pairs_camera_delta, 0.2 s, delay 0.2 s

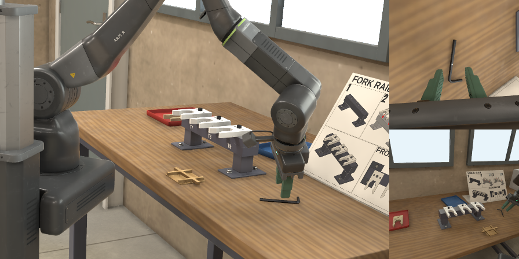R 201 128 1477, 0 76 65, -14 -64 75, 36. Base. Camera 529, 6 -97 -25

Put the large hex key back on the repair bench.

position x=-25 y=-50 z=-25 rotation rx=-7.6 ry=-1.2 rz=+0.6 grip=+37
